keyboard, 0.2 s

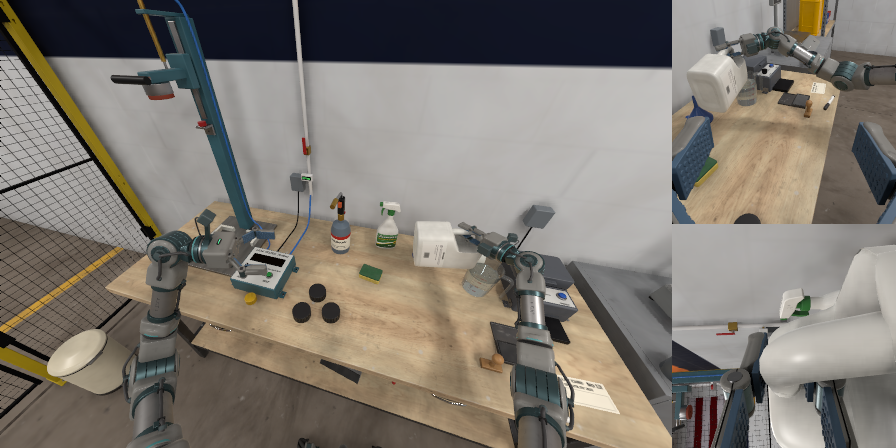R 464 538 623, -46 13 88, 12 99 -8, 23. L -151 377 362, 100 9 5, 4 4 -100, 96. Base. Camera 1720, 0 63 77, 100 0 0

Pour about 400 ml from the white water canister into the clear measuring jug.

R> x23
